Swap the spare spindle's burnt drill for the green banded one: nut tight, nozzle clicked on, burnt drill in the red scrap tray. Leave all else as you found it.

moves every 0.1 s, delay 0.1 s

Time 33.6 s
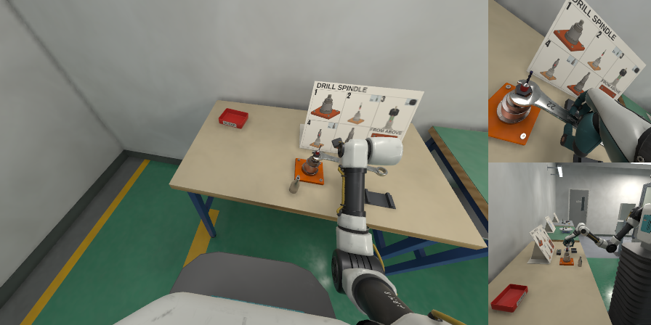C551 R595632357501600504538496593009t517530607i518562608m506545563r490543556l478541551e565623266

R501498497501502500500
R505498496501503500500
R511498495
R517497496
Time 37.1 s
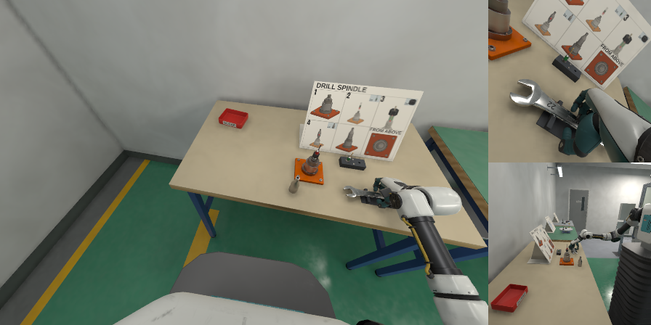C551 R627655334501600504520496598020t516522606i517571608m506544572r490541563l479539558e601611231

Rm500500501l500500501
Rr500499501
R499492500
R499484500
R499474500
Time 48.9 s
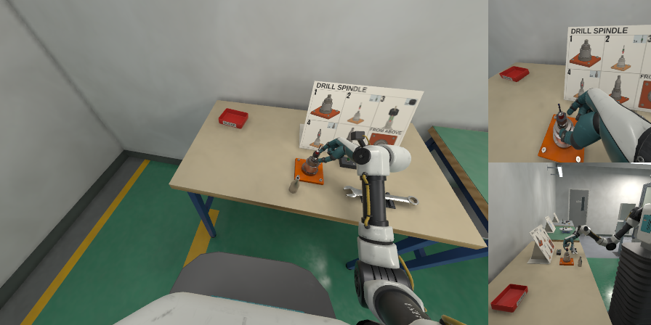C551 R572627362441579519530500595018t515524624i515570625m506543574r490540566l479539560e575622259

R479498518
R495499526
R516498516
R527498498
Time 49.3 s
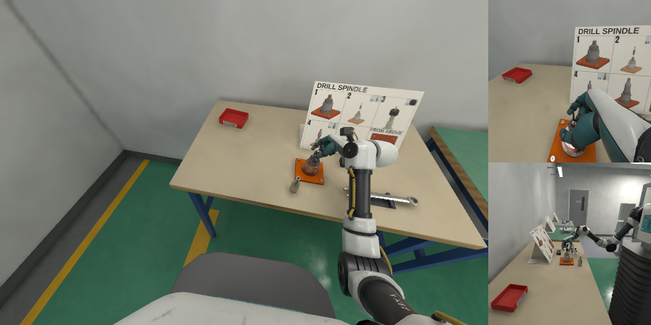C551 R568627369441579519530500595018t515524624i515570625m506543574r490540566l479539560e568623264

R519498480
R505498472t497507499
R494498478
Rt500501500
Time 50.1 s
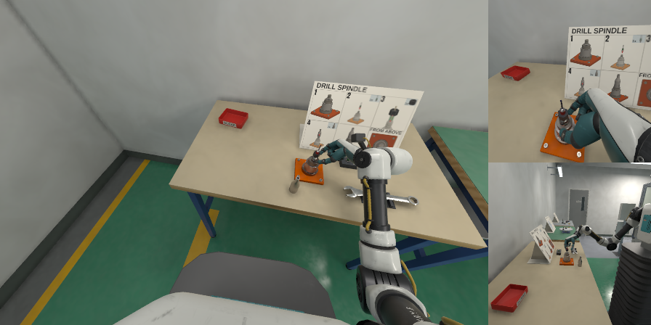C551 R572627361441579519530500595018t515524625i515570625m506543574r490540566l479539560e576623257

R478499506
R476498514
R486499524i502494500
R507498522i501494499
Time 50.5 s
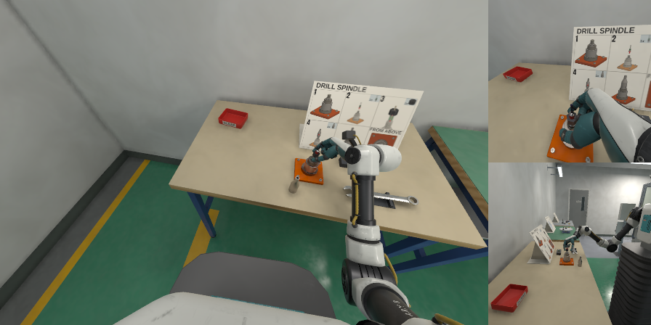C551 R566627365441579519530500595018t515524625i515572626m506543574r490540566l479539560e569624261

R524498508i500499500
R524498489
R512498474
R491498476t497507499
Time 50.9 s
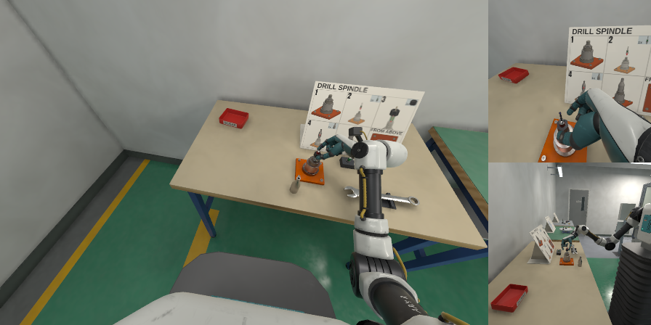C551 R574627366441579519530500595021t516520625i515570626m506543574r490540566l479539560e574621263

R474498490t499502499
R473497510
R485498524i501494499
R506499522i501494499
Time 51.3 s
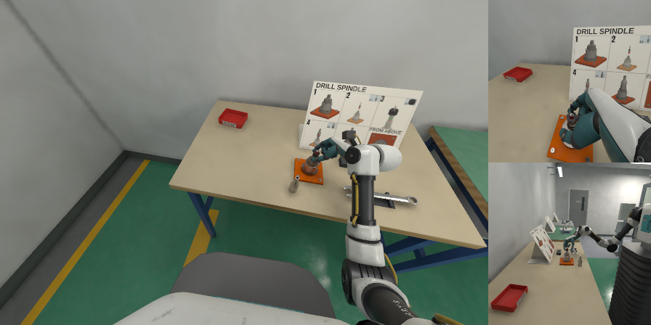C551 R566626365441579519530500595018t515524624i515572626m506543574r490540566l479539560e569624261

R525499508i500499499
R525499489
R512498474t497505500i500501500
R491497476t498508500
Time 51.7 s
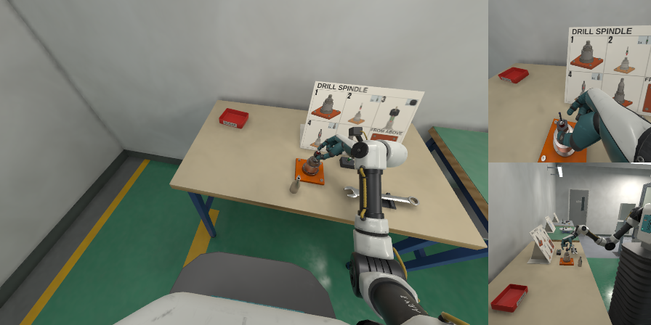C551 R574627366441579519530500595021t516520624i515569625m506543575r490540566l479539560e574621263

R473498490t500502500
R473498510
R486499524i501494500
R507498523t500499500i500494500
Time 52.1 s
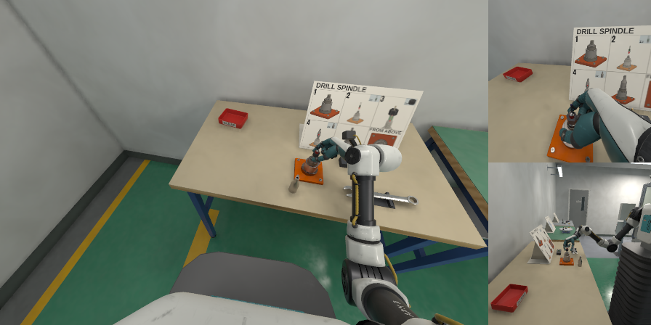C551 R566626365441579519530500595018t515524624i515572625m506543574r490540566l479539560e569624261

R525498508i500498500
R524498489
R512498474t497505499i500501500
R491498476t497508499
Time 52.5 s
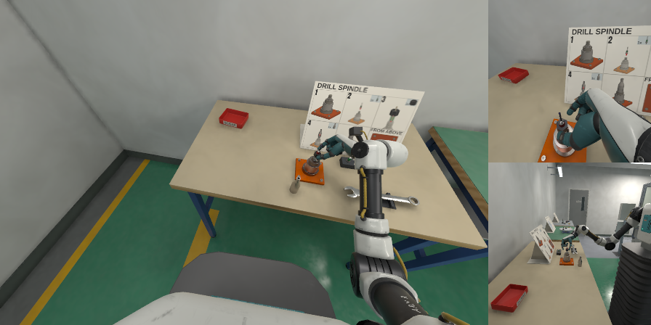C551 R574626366441579519530500595021t516520625i515569625m506543574r490540566l479539560e574621263

R473498491t500503500
R473498510t500501500
R485498524t500499500i501494499
R507499522t500499500
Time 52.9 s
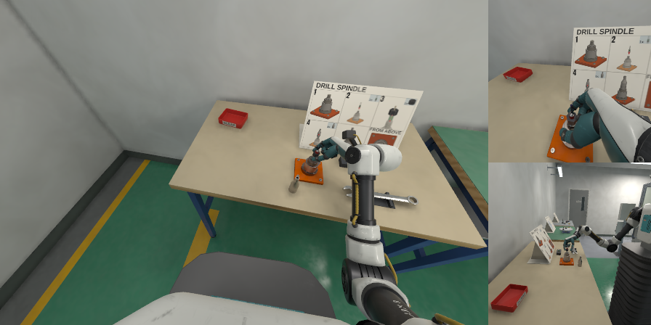C551 R566626365441579519530500595018t515525624i515572626m506543574r490540566l479539560e569624261

R524498508i500498500
R525499489
R512498474t497505499
R491497476t497507499i500501500
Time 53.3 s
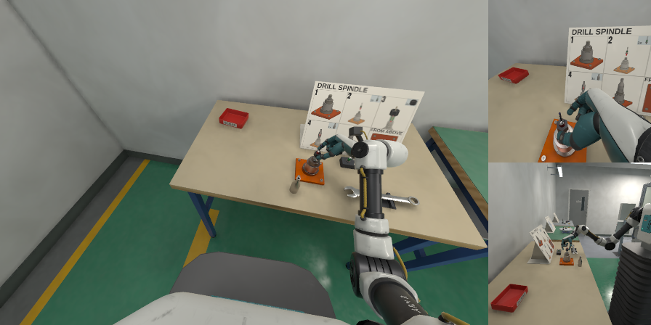C551 R574626366441579519530500595021t516520625i515570626m506543574r490540566l479539560e574621263

R473498491t499502500i500501500
R473498510
R485499524t501500500i501494499
R507498522
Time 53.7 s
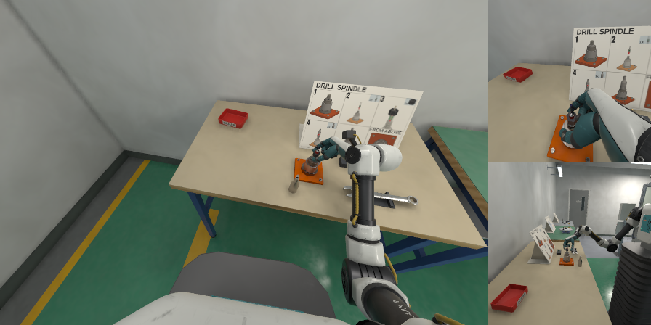C551 R566626365441579519530500595019t514524625i515572626m506543574r490540566l479539560e569624261

R525498508i500498500
R525498489
R511498474t496505499
R490498477t497507499
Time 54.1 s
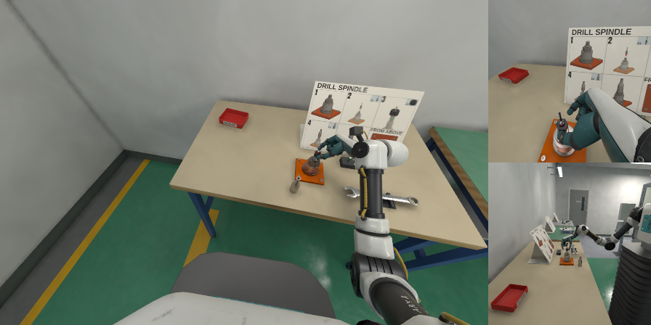C551 R574626366441579519530500595020t516521625i515570625m506543574r490540566l479539560e574621263

R473498491t499502500
R474498510t501500500
R486499524t501499500
R507499522
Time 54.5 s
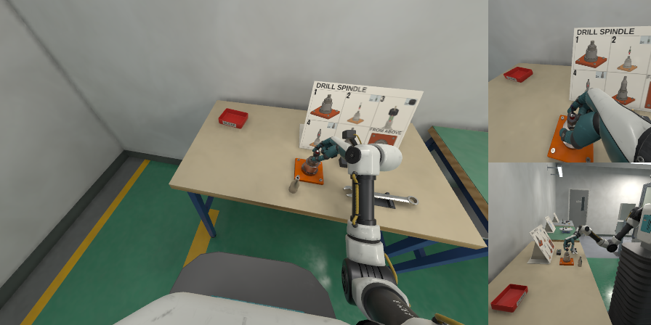C551 R566626365441579519530500595018t515524624i515571626m506543574r490540566l479539560e569624261

R525498508
R523498493
R504497487
R489497490500496500500t497508499
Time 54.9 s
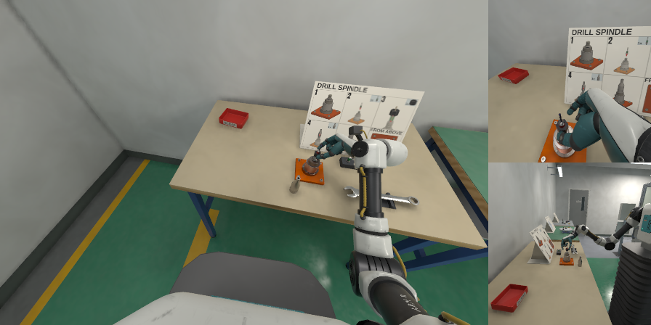C551 R573626367441579519530500595022t516520625i515570626m506543574r490540566l479539560e574621264

R487498496500489500500t499503500
R494497501500483500500t500501500
R499498502500481500500
R501498501500481500500
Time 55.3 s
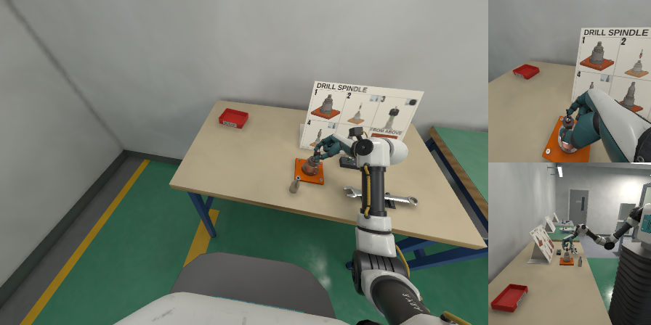C551 R570626366439579509515500599017t515524624i515570626m506543574r490540566l479539560e575620265

R500498501500481500500
R499498501500481500500
R498498501500481500500
R498498501500485500500
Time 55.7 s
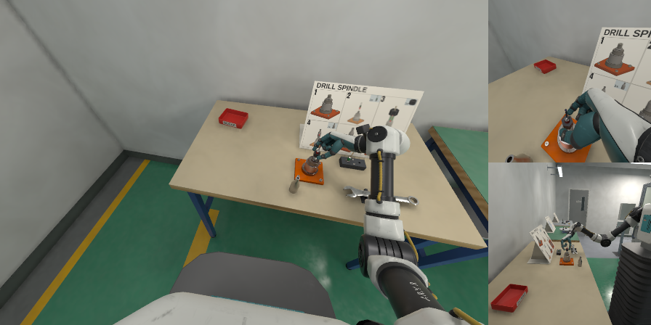C551 R570626366439579493489500599017t515524624i515570626m506543574r490540566l479539560e579614272

hold
R499498499
hold
hold
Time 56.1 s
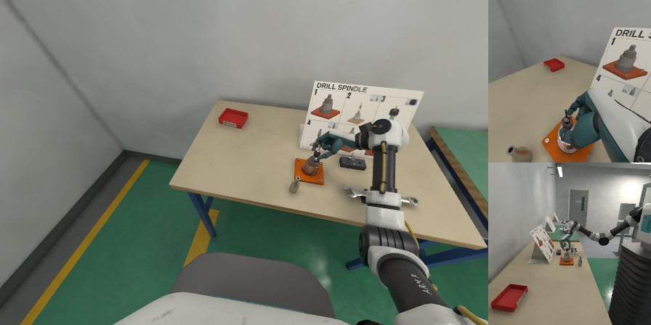C551 R570626366440579487479500598017t515524624i515570626m506543574r490540566l479539560e579610276

hold
hold
Rt500511500i501489500
Rt500503499i500495499m500500499r500500499
Rt500503500i500495500m499500500r499500500
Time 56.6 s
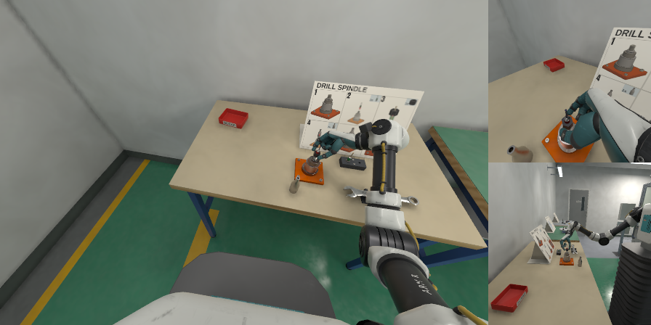C551 R570626366440579487479500598015t515526624i515568626m506543574r490540566l479539560e579610276

Rt500502499i500497499
Rt501507499i501492499m500500499r500500499l500500499
Rt501512497i502488496m501500497r500500497l500500497
Rt501514497i502487496
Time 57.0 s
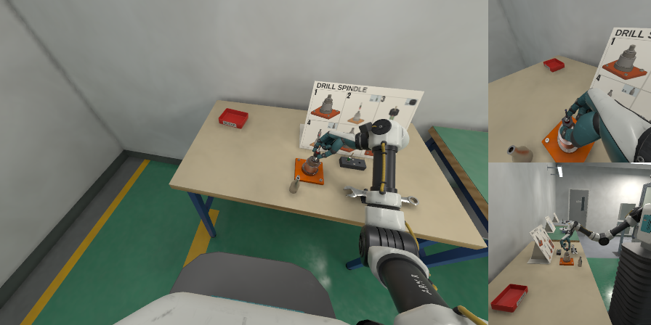C551 R570626366440579487479500598009t515529624i516563625m506543574r490540566l479539560e579610276

Rm500500497r500500497
Rm500500497r500500497l501501497
Rt501513496m500500497
Rm500500497r500500497
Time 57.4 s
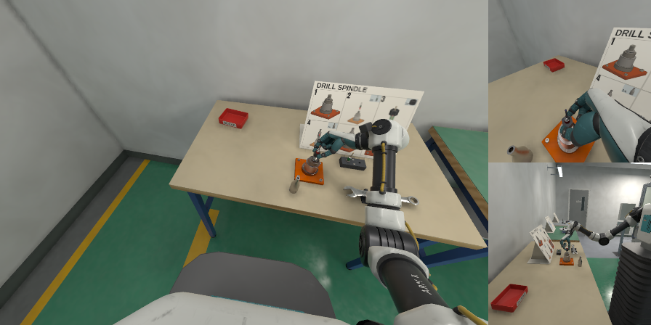C551 R570626366440579487479500598008t515530624i516561625m506544570r490540562l479539556e579610276

R499497499m500500497r500501497l500500498
R499492499
R499486499m500500497r500501497l500500498
R499478499
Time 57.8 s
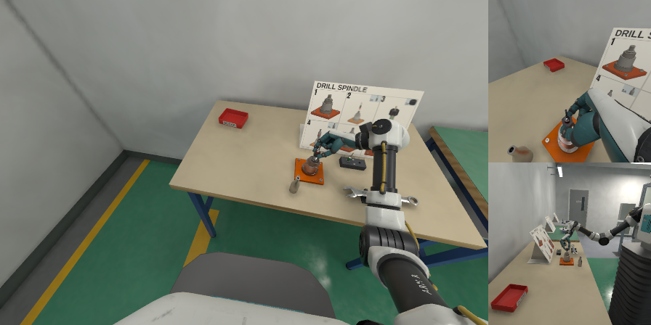C551 R570625366440579487479500598008t515530624i516562625m507544567r490541559l479540553e579610276

R499471499m500500497r500501498l500501498
R499459500
R500451499
R507450498500504499500m500501499r500502499l500501499
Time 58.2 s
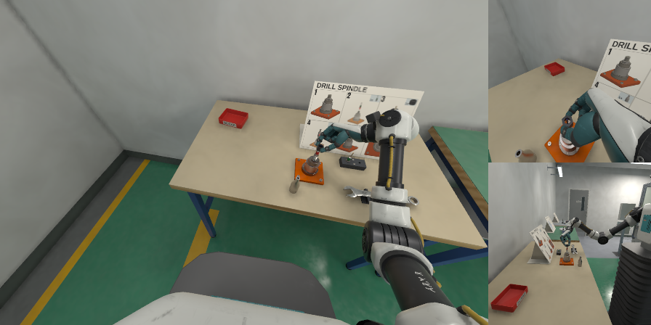C551 R570615366440579487479500598008t515530624i516562625m507544564r490541557l478541551e581608278

R515458496500509500500
R524475494500515500500
R529491492500518500500
R532501492500520500500
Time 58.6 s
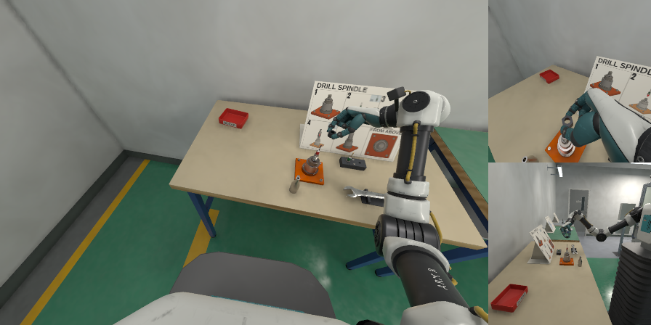C551 R575599365439579494490500600008t515530624i516562625m507545563r490543556l478542551e587603278

R532503492501520500500
R531509493501520500500
R529518493500518500500
R521534495500514500500
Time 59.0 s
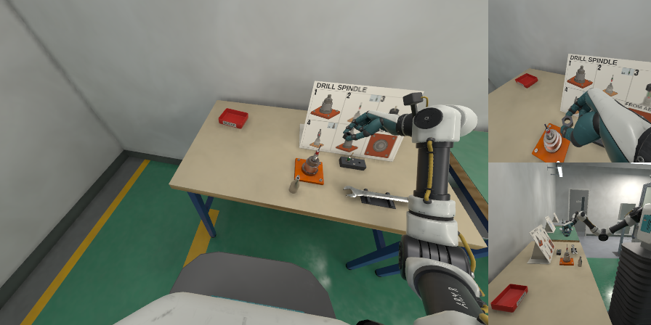C551 R588601363439579511517500599008t515530624i516562625m507545563r490543556l478542551e595605266

R511547497500508500500
R503556498
R500557499
R499557499
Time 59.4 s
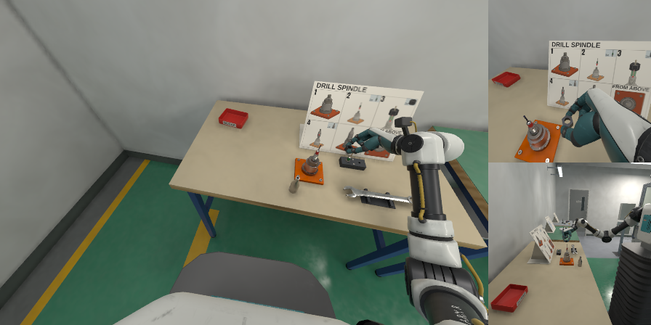C551 R594618362441579518530500595008t515530624i516562625m507545563r490543556l478542550e595610258

R499556499
R499551499
R498545499
R499533499500501499500
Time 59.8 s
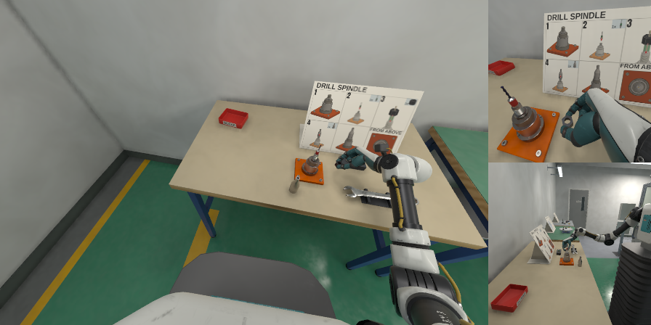C551 R595641362441579518530500596008t515530624i516562625m507545563r490543556l478542550e589616255

R499522499
R499514499
R498510499
R499505499t502513496
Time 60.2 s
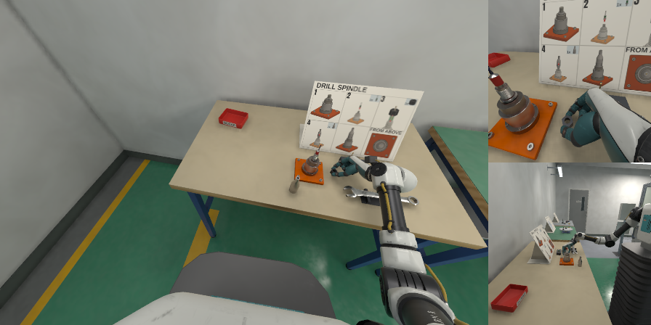C551 R595652362442579519530500595008t515530624i516562625m507545563r490543556l478542550e586618255

hold
hold
hold
hold
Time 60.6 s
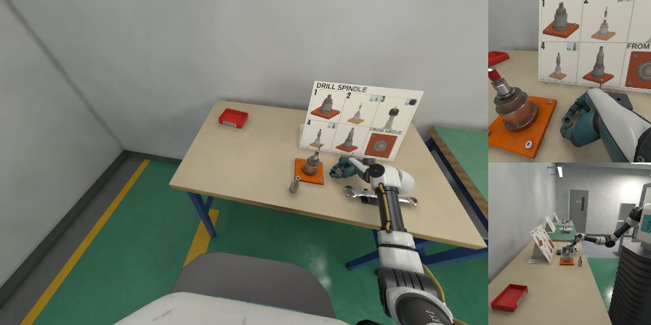C551 R595654362442579519530500595008t515530624i516562625m507545563r490543556l478542550e585618255

Rt501506498i501494498
Rt499500500i500499500
Rt500498500i500502500
Rt500496500i500504500
Rt501495500i500507500m500500502r500499502l500499501
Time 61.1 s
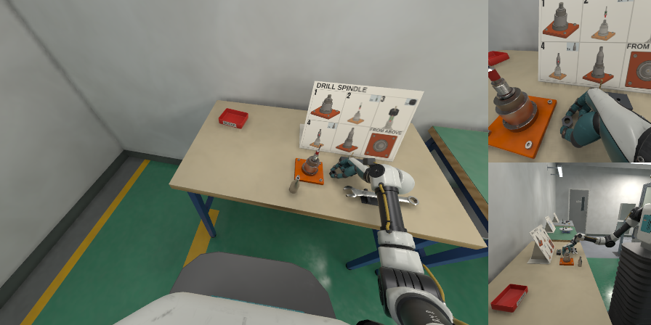C551 R595653362442579519530500595011t515528624i516563626m507545563r490543556l478542550e585618255

Rt500495500m500499507r500496503l501498505
Rt500498500i499504500m500499509r500499505l500499504
Rm500499507r500499504l501498504
Rm499500505r499501505l500499504
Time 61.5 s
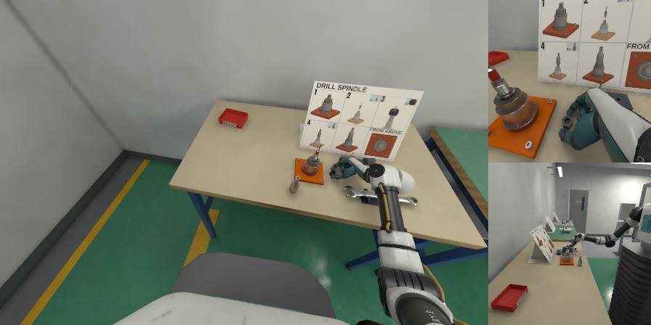C551 R595653362442579519530500595018t515523624i516569626m507544569r490540559l478540554e585618255

Rr500499505l501499504
Rr500499505l500500503
Rm500500501r500500502
Rr500500501l500500501
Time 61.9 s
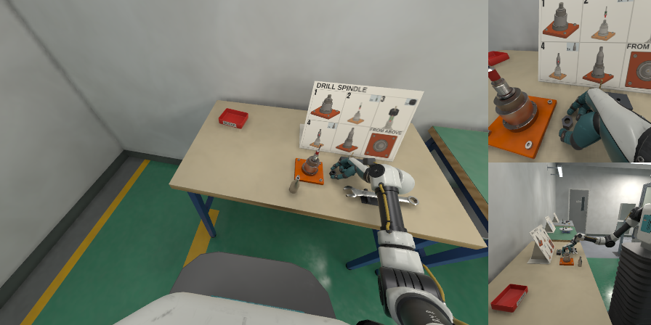C551 R595653362442579519530500595018t515524624i515570625m506543573r490540565l479539559e585618255

R499497500t500504500i500495500
R499491500
R498483500t499500500i500499500
R497471499t500505499i501495498m500500499r500500499l501500499
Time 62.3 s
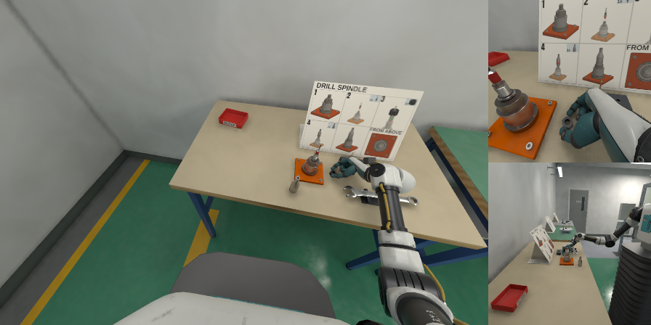C551 R595652362442579519530500595013t516527624i515567626m506543574r490540566l478539559e585618255

R495462498t500501500i500499500m500500501r500500501l501500500
R488455499t500503499i500495499m500501500r499500500
R480452499t500506499i500492499m500500498r500501498l500500498
R474451499t501510498i502488497m500500497r500500497
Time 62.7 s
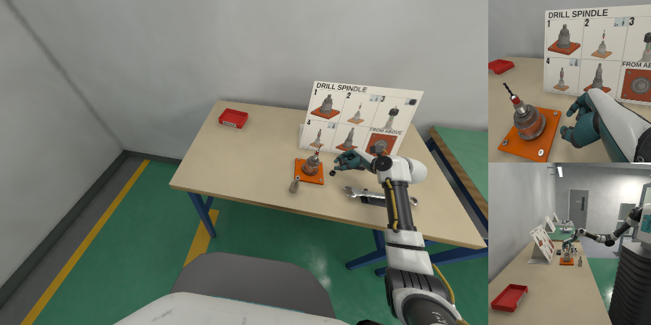C551 R592637362442579519531500595010t515529623i515564625m506544574r490540566l479539559e588617254

R471454499t501509498m500500497r500500497l501500497
R469466501t500495502i499508502m500500502r500500502l500500502
R467479504m500500502r500500502l500500502
R469495506t499491502
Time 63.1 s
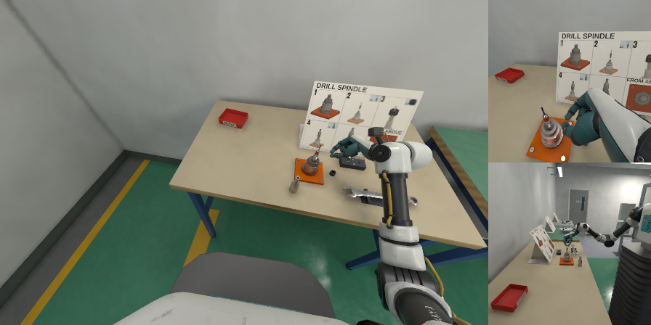C551 R581622363442579519531500595002t516534623i516559624m506543572r490540564l479539558e585618258

R473504507m500500501r500500501l500500501
R479508506m500500501
R484506504
R490503501
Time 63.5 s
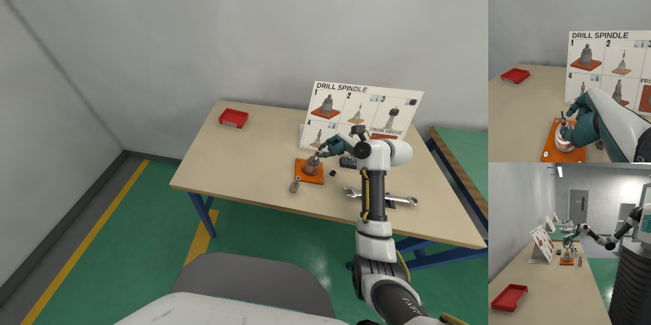C551 R572624365442579519531500595012t515528624i515565626m506543574r490540566l478539559e575621262

R495500500
hold
hold
Rt500505500i500494500
hold
